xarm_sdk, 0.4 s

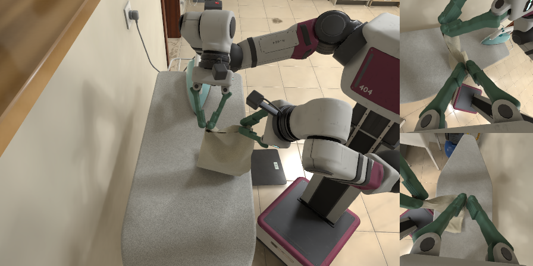R 546 -228 1178, 50 36 -79, 59 -81 0, 2. L 485 -161 1172, -3 -73 -68, -73 -44 51, 2. Camera 858 88 1642, -45 -49 -75, -74 68 0
right.set_servo_cartesian([545.6, -228.5, 1177.5, -179.8, -37.9, 35.9])
right.set_gripper_position(17)
left.set_servo_cartesian([484.5, -161.3, 1172.4, 142.9, -31.7, -37.2])
left.set_gripper_position(16)

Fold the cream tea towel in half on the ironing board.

right.set_servo_cartesian([544.1, -229.7, 1178.1, -179.9, -38.1, 35.9])
right.set_gripper_position(0)
left.set_servo_cartesian([483.6, -162.2, 1172.9, 143.5, -31.7, -37.6])
left.set_gripper_position(0)
